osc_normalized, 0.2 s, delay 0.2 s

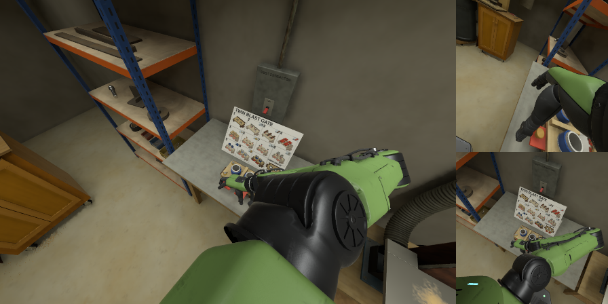R 276 -275 173, 8 16 -98, 99 5 9, 96, tips 15 -12 123, 23 105 125, 6 107 126, -10 40 66. Base. Head -49 52. Camera 99 -57 827, 41 -47 -78, -75 -66 0

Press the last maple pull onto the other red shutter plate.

[0.014, 0.085, 0.065, 0.058, -0.032, -0.026, -1.00, 0.000, 0.000, 0.000, 0.000, 0.000, 0.000, 0.000, 0.000, 0.000, 0.000, 0.000, 0.000, 0.000, 0.000, 0.000, 0.000, 0.000]
